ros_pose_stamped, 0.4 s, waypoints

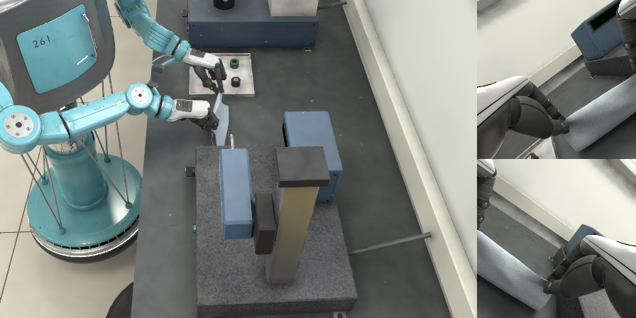R 512 174 76, 27 40 -88, 72 52 46, 0, tips 15 38 126, 17 52 126, 6 44 68. L 422 299 75, 46 11 -88, -73 -52 -44, 0, tips 15 -39 126, 16 -53 126, 6 -45 65. Camera 1160 -496 1035, -41 50 -76, 75 66 3
right_pose: {position: {x: 0.5123, y: 0.1738, z: 0.0759}, orientation: {x: 0.424, y: 0.871, z: 0.246, w: 0.034}}
right_gripper: {position: 0.0000}
right_thumb: {thumb_x: 0.0147, thumb_y: 0.0378, thumb_z: 0.1257}
right_index: {index_x: 0.0165, index_y: 0.0517, index_z: 0.1257}
right_middle: {middle_x: 0.0061, middle_y: 0.0442, middle_z: 0.0678}
left_pose: {position: {x: 0.4217, y: 0.2993, z: 0.0755}, orientation: {x: -0.852, y: 0.464, z: -0.181, w: 0.162}}
left_gripper: {position: 0.0000}
left_thumb: {thumb_x: 0.0154, thumb_y: -0.0393, thumb_z: 0.1256}
left_index: {index_x: 0.0163, index_y: -0.0531, index_z: 0.1261}
left_middle: {middle_x: 0.0062, middle_y: -0.0448, middle_z: 0.0649}

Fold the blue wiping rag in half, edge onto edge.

right_pose: {position: {x: 0.4913, y: 0.1570, z: 0.0514}, orientation: {x: 0.426, y: 0.870, z: 0.246, w: 0.028}}
right_thumb: {thumb_x: 0.0150, thumb_y: 0.0454, thumb_z: 0.1234}
right_index: {index_x: 0.0178, index_y: 0.0435, index_z: 0.1233}
right_middle: {middle_x: 0.0062, middle_y: 0.0442, middle_z: 0.0679}
left_pose: {position: {x: 0.4000, y: 0.2829, z: 0.0519}, orientation: {x: -0.853, y: 0.464, z: -0.180, w: 0.158}}
left_gripper: {position: 0.0005}
left_thumb: {thumb_x: 0.0163, thumb_y: -0.0496, thumb_z: 0.1225}
left_index: {index_x: 0.0174, index_y: -0.0445, index_z: 0.1233}
left_middle: {middle_x: 0.0062, middle_y: -0.0449, middle_z: 0.0649}
